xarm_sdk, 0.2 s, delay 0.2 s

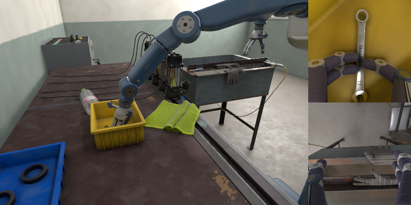R 659 -225 246, 0 0 -100, 0 100 0, 126, tips 0 -75 146, 12 74 147, -12 74 147. L 337 771 9, 17 22 -96, 75 -66 -2, 7, tips 0 13 131, 12 -11 132, -12 -11 129. Camera -442 830 511, 87 -26 -42, -29 -96 -2
right.set_servo_cartesian([659.5, -225.3, 245.6, 180.0, -0.1, 180.0])
right.set_gripper_position(850)
right.move_thumb(0.0, -74.9, 145.6)
right.move_index(11.5, 73.6, 146.7)
right.move_middle(-11.5, 73.6, 146.7)
left.set_servo_cartesian([337.2, 771.3, 8.5, -178.7, -15.8, 47.9])
left.set_gripper_position(49)
left.move_thumb(0.0, 13.3, 130.6)
left.move_index(11.5, -10.6, 132.2)
left.move_middle(-11.5, -11.4, 128.8)

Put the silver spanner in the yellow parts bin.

right.set_servo_cartesian([659.2, -225.1, 245.1, 180.0, -0.1, 180.0])
left.set_servo_cartesian([337.4, 771.6, 7.9, -178.6, -15.9, 47.9])
left.set_gripper_position(172)
left.move_thumb(0.0, 24.2, 130.6)
left.move_index(11.5, -23.3, 131.2)
left.move_middle(-11.5, -22.1, 129.8)
